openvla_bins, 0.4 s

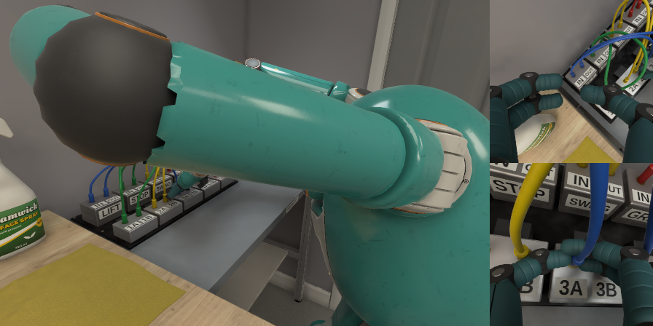R -212 85 829, -58 48 66, 40 -53 74, 0, tips 0 -8 127, 12 -2 127, -12 14 131. L -333 -81 582, -36 44 82, 93 21 29, 17, tips 0 18 130, 12 -17 131, -12 -16 131. Base. Camera 1262, 3 -94 -33

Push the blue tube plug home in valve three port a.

128 130 129 128 128 128 0 128 128 128 128 128 128 128 129 129 128 128 128 128 128 128 34 128 128 128 128 128 128 128 128 128 128 128 128
